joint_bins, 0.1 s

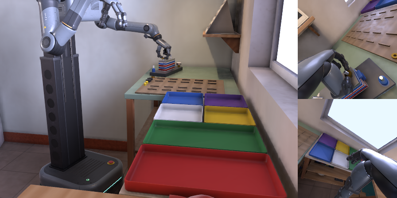R joints 11 18 -3 143 14 -115 20, 454 -247 1162, 0 0 -100, 100 0 0, 96, tips 17 -13 122, 29 106 123, 6 107 125, -18 107 121. L joints -40 40 18 119 52 -49 -10, 343 497 909, 0 1 -100, -100 4 0, 7, tips 17 -29 108, 25 -60 109, 6 -44 65, -13 -42 59. Torso joints 786. Base. Camera 1195 -1297 1198, -46 85 -28, 88 48 0

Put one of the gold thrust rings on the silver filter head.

128 128 128 128 128 128 128 255 128 128 128 128 128 128 128 128 128 128 128 128 129 128 127 126 128 129 127 12 127 130 129 128 126 129 128 128 128 128 128 128 128 128 128 128
